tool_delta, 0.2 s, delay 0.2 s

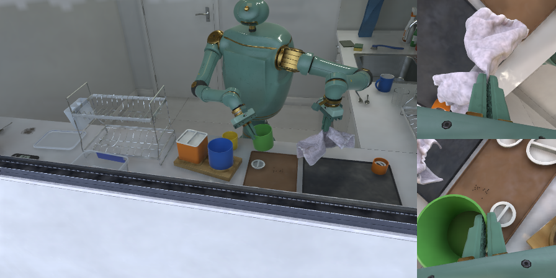R 151 845 1205, 45 75 -49, -82 14 -55, 5. L 438 763 1120, -4 100 5, -26 -6 96, 3. Base. Camera 994, -4 57 82, 100 7 0

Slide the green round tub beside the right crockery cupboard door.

R500500500500500500495 L476479511508498469497 B500500500
